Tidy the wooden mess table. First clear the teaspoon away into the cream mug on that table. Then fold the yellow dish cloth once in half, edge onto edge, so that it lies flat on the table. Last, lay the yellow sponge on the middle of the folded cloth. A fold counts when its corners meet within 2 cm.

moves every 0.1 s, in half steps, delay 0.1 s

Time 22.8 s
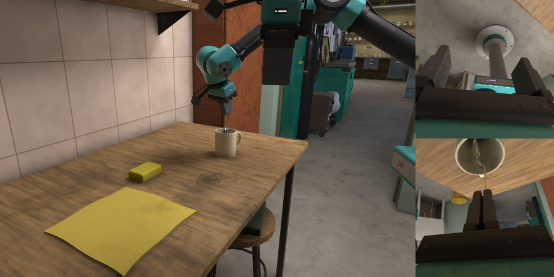C518 R517560492532590530435498576002 L525516361500600500517500599094

R493552496
R496540496500500500524
R497522500
hold
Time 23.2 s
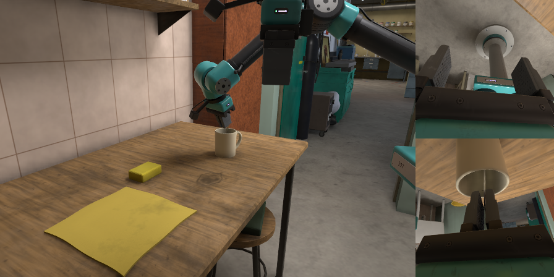C518 R516571492532590531436497576011 L525516361500600500517500599094

hold
hold
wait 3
R497478494 L488516508500494500500
R491454489500500500505 L475534515500488500494
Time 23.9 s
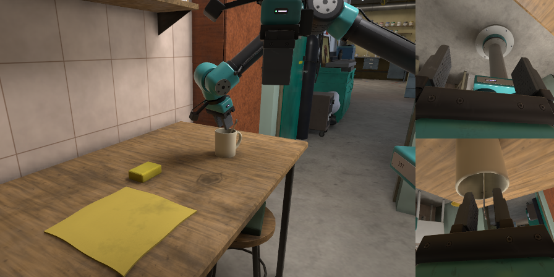C518 R516571492532590531436497576026 L525516361500600500517500599094

R487432482497496500500 L460556525500484500500
R488424478496488499507 L450570533500478500490
R495444473488470495500 L446578537500476500500
R505472469481450491504 L443580537500474500496
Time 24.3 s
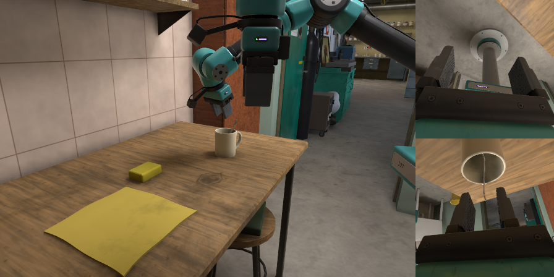C518 R513556488530590530430499572035 L516529367500600500503500600083

R512492470480442489500 L440580537500474500500
R513498468480440489504 L440582537499474501495
R513502468480440489500 L440582537500474503500
R513500468480442489504 L442580539501474501496
